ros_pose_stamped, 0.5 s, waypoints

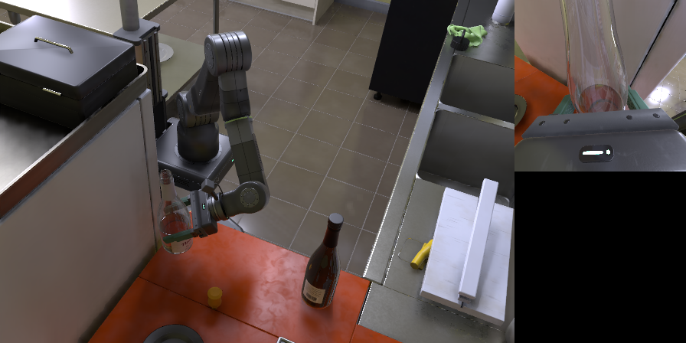R 249 -496 147, -80 -45 -39, -54 82 17, 79. Camera 733 -1199 1106, -26 69 -68, 91 40 7
pose: {position: {x: 0.2487, y: -0.4964, z: 0.1467}, orientation: {x: 0.284, y: -0.784, z: 0.091, w: 0.544}}
gripper: {position: 0.0794}

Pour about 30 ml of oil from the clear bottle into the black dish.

pose: {position: {x: 0.2653, y: -0.5277, z: 0.1418}, orientation: {x: 0.439, y: -0.743, z: 0.015, w: 0.505}}
gripper: {position: 0.0693}
